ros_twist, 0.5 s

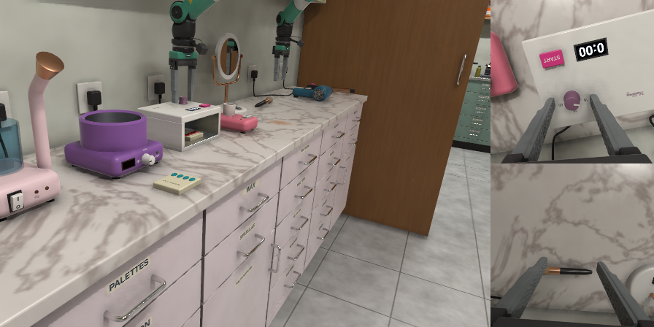R 345 -427 139, 0 0 -100, 0 100 0, 80. L 397 219 119, 0 0 -100, 12 99 0, 56. Base. Camera -295 1148 323, 42 -84 -33, -88 -46 6

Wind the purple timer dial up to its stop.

right_twist: {linear: {x: 0.000, y: 0.000, z: 0.000}, angular: {x: 0.00, y: 0.00, z: 0.00}}
right_gripper: {position: 0.080}
left_twist: {linear: {x: -0.002, y: 0.000, z: 0.000}, angular: {x: 0.00, y: 0.00, z: 0.00}}
left_gripper: {position: 0.024}
cmd_vel: {linear: {x: 0.000, y: 0.000}, angular: {z: 0.000}}
